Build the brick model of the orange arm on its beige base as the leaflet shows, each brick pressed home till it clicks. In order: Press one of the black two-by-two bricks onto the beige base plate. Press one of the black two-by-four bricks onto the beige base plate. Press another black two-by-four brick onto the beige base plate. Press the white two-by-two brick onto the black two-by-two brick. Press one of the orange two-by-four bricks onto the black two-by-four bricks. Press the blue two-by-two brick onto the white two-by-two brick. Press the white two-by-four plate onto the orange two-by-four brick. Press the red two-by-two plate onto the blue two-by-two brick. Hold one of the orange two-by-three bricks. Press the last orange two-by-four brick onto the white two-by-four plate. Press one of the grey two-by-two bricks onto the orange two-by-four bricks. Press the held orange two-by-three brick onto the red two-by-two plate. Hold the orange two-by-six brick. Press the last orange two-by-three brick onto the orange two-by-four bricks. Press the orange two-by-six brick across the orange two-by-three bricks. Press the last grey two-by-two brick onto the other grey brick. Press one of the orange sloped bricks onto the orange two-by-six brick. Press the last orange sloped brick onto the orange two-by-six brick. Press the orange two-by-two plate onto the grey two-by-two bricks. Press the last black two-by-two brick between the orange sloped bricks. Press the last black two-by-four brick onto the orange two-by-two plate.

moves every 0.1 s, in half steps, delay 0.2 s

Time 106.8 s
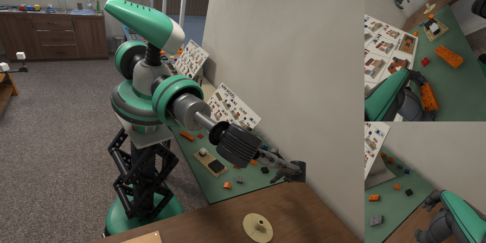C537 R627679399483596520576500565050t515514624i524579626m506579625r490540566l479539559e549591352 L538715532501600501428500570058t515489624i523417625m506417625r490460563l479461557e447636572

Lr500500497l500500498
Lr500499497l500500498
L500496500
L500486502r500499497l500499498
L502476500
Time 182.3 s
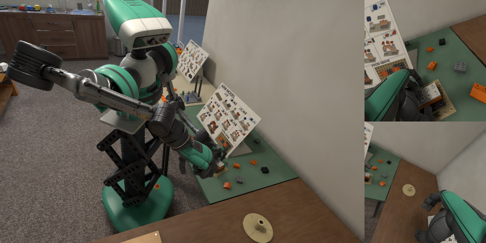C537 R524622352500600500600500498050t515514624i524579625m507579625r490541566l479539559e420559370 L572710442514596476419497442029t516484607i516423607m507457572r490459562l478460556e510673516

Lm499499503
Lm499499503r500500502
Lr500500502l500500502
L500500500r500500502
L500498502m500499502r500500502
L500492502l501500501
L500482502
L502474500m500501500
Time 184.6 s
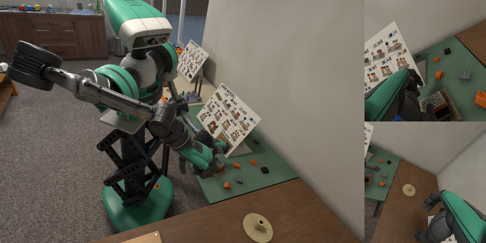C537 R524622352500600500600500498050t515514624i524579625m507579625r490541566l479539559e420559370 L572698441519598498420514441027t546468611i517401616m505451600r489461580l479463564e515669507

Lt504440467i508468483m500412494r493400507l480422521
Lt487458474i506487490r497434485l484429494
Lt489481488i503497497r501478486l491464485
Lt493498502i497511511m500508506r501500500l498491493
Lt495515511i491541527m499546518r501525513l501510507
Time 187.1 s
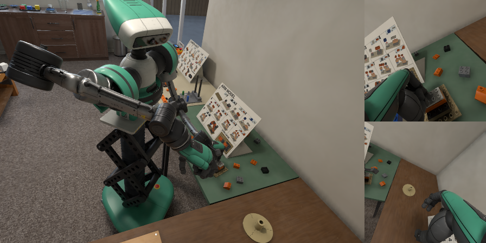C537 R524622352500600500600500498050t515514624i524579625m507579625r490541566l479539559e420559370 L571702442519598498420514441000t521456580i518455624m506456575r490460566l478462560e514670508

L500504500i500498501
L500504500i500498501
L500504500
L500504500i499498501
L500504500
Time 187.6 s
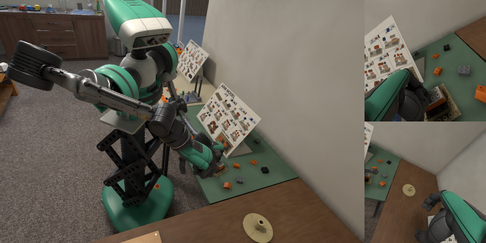C537 R524622352500600500600500498050t515514624i524579625m507579625r490541566l479539559e420559370 L571703442519598498420514441000t521456580i518453624m506456575r490460566l478462560e513670508

L500504500
L500504500i499498501
L500506500
L500508500
L500510500
L500512500
L498514500i500499500
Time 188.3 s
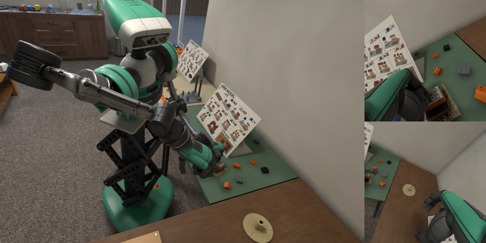C537 R524622352500600500600500498050t515514624i524579625m507579625r490541566l479539559e420558370 L571703442520598497421514441000t521456580i517453624m506456575r490460566l478462560e513670508

hold
L500516500i499500500
L500518500
L500520500i500499501
L500522500i500499500
Li499498501
L500524500i499497501
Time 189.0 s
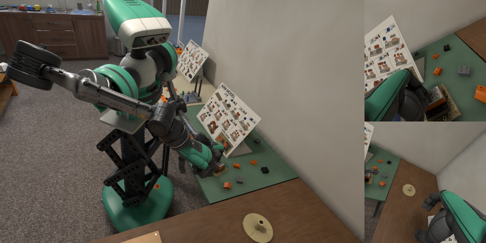C537 R524622352500600500600500498050t515514624i524579625m507579625r490541566l479539559e420559370 L571703442520598497421515441000t521456580i517453624m506456575r490460566l478462560e513670508

hold
L502526500i499497501
L502524500
L500526500
Li499496501
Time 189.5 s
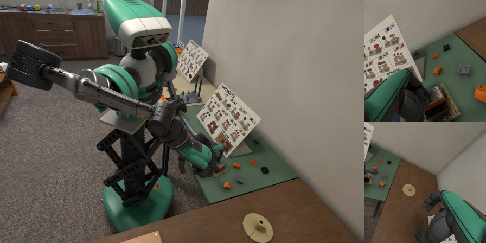C537 R524622352500600500600500498050t515514624i524579625m507579625r490541566l479539559e420559370 L571704442520598497421515441000t521456580i517453624m506456575r490460566l478462560e513670508

L500528500
L500530500e503500503
L500530500i499495502
L500532500501500504500
L500534500
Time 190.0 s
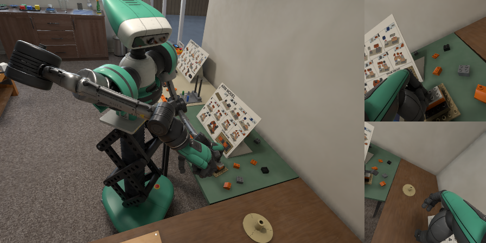C537 R524622352500600500600500498050t515514624i524579625m507579625r490541566l479539559e420558370 L571704441521598497421515441000t521456580i517453624m506456575r490460566l478462560e514670508

hold
L503502497500500502500i499497501
L504502499i499498501
Li500498500
Li499500500
Li499497501
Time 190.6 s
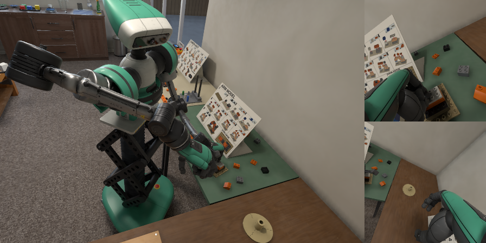C537 R525622352500600500600500498050t515514624i524579625m507579625r490541566l479539559e420559370 L572704441520598497421515441000t521456580i517451625m506456575r490460566l478462560e514670508

L498504500i499496501
L498504500500500502500i500501500
L498496502501500504500
L498488502
L499476504500502500500i500501500
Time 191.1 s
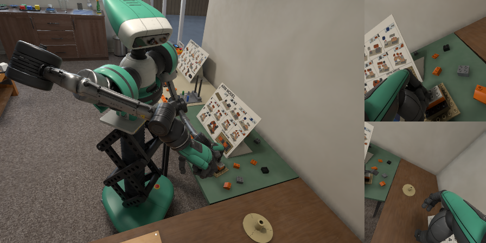C537 R524622352500600500600500498050t515514624i524579625m507579625r490541566l479539559e420559370 L571704441520598497421514441000t521456580i517450625m506456575r490460566l478462560e514670508

L497468507500504500500i500501500
L497468513500506502500
L496470521501512504500
L493474536501518506500
L492480549501522506500
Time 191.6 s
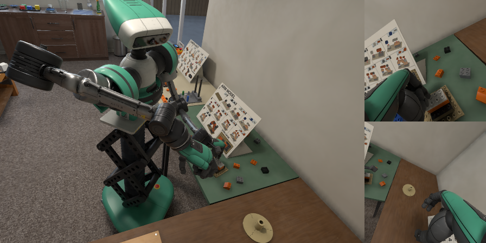C537 R524622352500600500600500498050t515514624i524579625m507579625r490541566l479539559e420559370 L571697443518598497418513444000t521456580i517452625m506456575r490460566l478462560e515670511

L490486559502528508500
L488492566504532507500e501500592
L488494568504532507500
L488496570504532509500
L488496568504534509500
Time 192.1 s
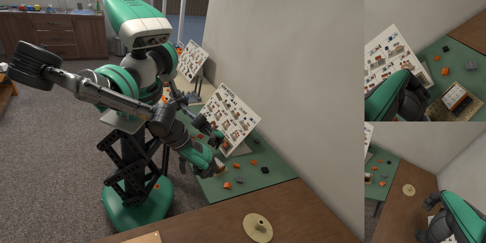C537 R524622352500600500600500498050t515514624i524579625m507579625r490541566l479539559e420559370 L568693458511599495406509466000t521456580i517452625m506456575r490460566l478462560e515671533

L487498564506534507500
L488500560505534505500
L491502555503534505500e495456591
L489504552503534503500
L486506550503534503500
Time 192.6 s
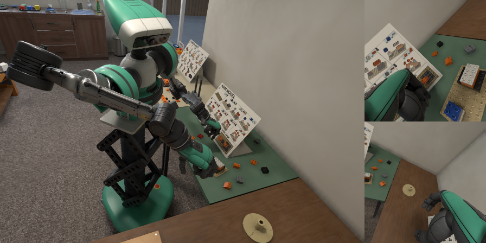C537 R524622352500600500600500498050t515514624i524579625m507579625r490541566l479539559e420559370 L564693477502600498400502501000t521456580i517452625m506456575r490460566l478462560e513663559

L484510550503534503500
L486514550502534502500
L486514548502534500500
L484512548500534502500
L484510548500534502500
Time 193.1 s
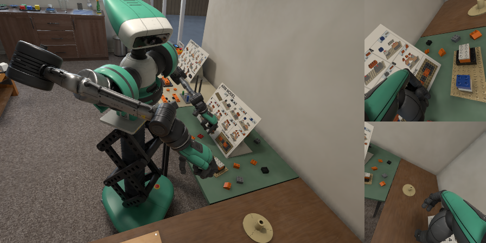C537 R524622352500600500600500498050t515514624i524579625m507579625r490541566l479539559e420559370 L561695489501600500405501530000t521456580i517452625m506456575r490460566l478462560e510644581

L484512548502534502500
L484512540502532502500
L486508532500526502500
L491506524500518500500
L494506518500514500500
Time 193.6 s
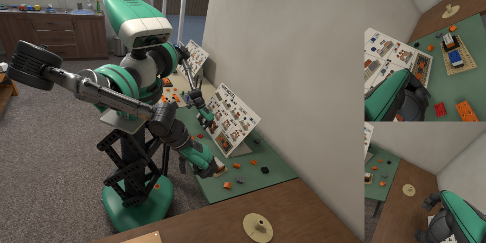C537 R524622352500600500600500498050t515514624i524579625m507579625r490541566l479539559e420558370 L556698501500600502418499558000t521456580i517452625m506456575r490460566l478462560e515613590

hold
L499500504
hold
hold
hold
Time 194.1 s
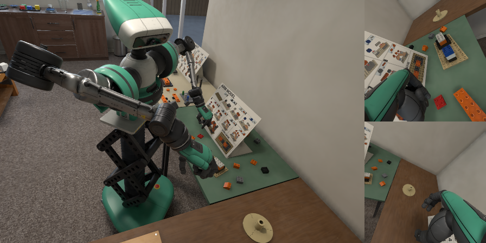C537 R524622352500600500600500498050t515514624i524579625m507579625r490541566l479539559e420558370 L555699504500600501423499564000t521456580i517452625m506456575r490460566l478462560e518605590

Lt500499506i499493502
Lt499505525i498475504
Lt497527541i498457502
Lt495551535i499459499l501499500
Lt496546517i500467495
Lt498529501
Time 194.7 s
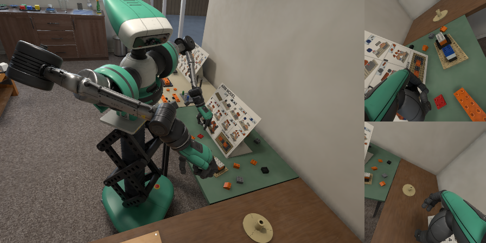C537 R524622352500600500600500498050t515514624i524579625m507579625r490541566l479539559e420558370 L555699504500600501423499564033t517481623i515412628m506456575r490460566l478461560e518605590

Lt499512498
hold
Lt500503499
hold
hold
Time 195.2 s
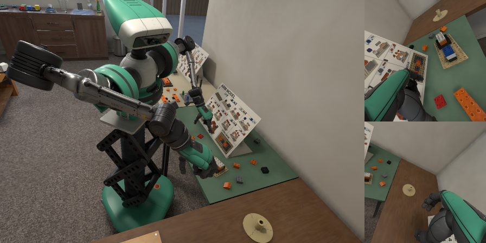C537 R524622352500600500600500498050t515514624i524579625m507579625r490541566l479539559e420558370 L555699504500600501423499564072t515512623i515395624m506456575r490460566l479461560e518605590

L500506500t500489502i500510502
L500512500t500484501i500516500
L500520502t500485498i500515497
L500526502t500489492i500511490
L500528502t501488485i501511484
L500528500t501490486i501510487
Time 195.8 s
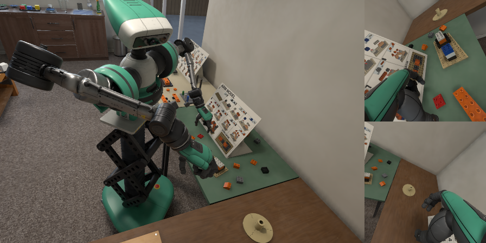C537 R524622352500600500600500498050t515514624i524579625m507579625r490541566l479539559e420558370 L555703505500600501423499564046t515495623i515412623m506456575r490460566l479461560e516612590

L502528500t500495492i500503493
L500526498t500498497i500501499
L500522500t500498498i500501500
L502516500
L502508500
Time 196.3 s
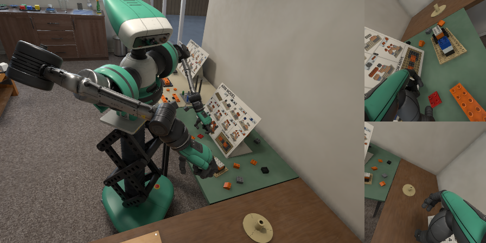C537 R524622352500600500600500498050t515514624i524579625m507579625r490541566l479539559e420558370 L555711505500600501423499564029t516484608i516423608m506456575r490460566l479461560e511622590

hold
hold
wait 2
L500502500498500500500
L500504500
L500508500
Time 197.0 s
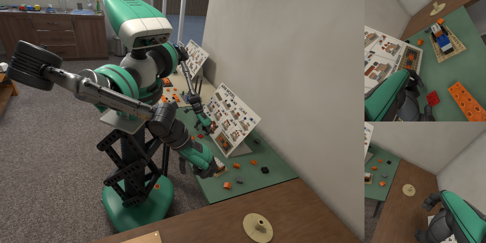C537 R524622352500600500600500498050t515514624i524579625m507579625r490541566l479539559e420558370 L556712505500600501423499564028t516483607i516424608m506456575r490460566l479461560e511623590

L498508500
L498508500
L500510500
L500510500
L498510500
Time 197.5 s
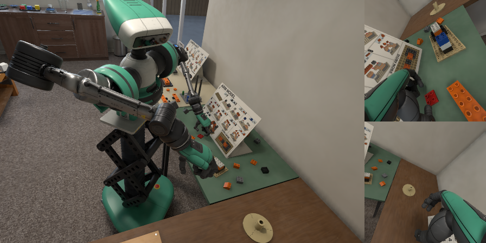C537 R524622352500600500600500498050t515514624i524579625m507579625r490541566l479539559e420558370 L555714505500600501423499564028t516483607i516424608m506456575r490460566l479461560e510625590

L498510500498500498500
L500508498
L500508500
L500510502
L500510502
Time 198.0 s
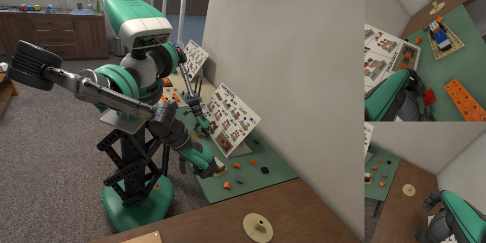C537 R524622352500600500600500498050t515514624i524579625m507579625r490541566l479539559e420558370 L555717504500600499423500564028t516483607i516424608m506456575r490460566l479461560e508628590

L500506500
hold
L500504500
L500504500
L500506500
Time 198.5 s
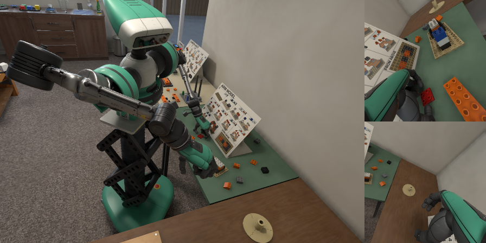C537 R524622352500600500600500498050t515514624i524579625m507579625r490541566l479539559e420558370 L555719505500600500423500564028t516483607i516424608m506456575r490460566l479461560e507629589

L502506500
L502506500
L500504500
L500504500
L500506498
